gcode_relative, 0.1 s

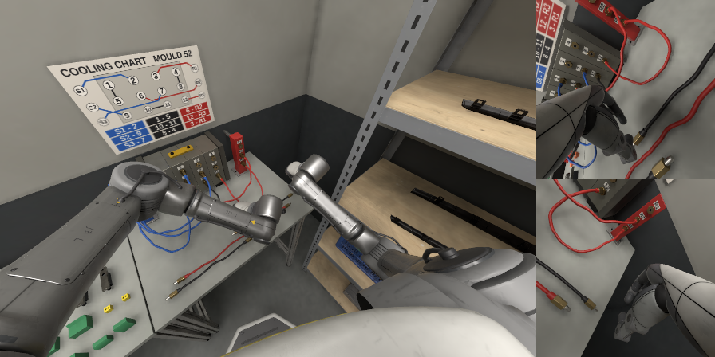R 616 -329 106, 11 -33 -94, 94 34 -1, 10, tips 17 32 122, 18 69 123, 7 47 80, -11 44 71. L 521 -36 50, -9 40 -91, -96 -28 -2, 10, tips 17 -32 122, 18 -70 124, 7 -47 80, -11 -43 71. Base. Camera 132 -28 715, 65 -22 -73, -32 -95 0

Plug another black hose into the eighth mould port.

T1 G91 G1 X0.0 Y0.0 Z0.0 A0.0 B0.0 C0.0 S9.6
T2 G91 G1 X-0.1 Y-0.1 Z-2.9 A0.0 B0.0 C0.5 S6.4
T2 M100 (thumb) 0.3 -4.6 -1.0
T2 M100 (index) 1.1 3.6 -1.9
T2 M100 (middle) 0.1 0.1 -1.2
T2 M100 (ring) 0.0 0.0 -1.1
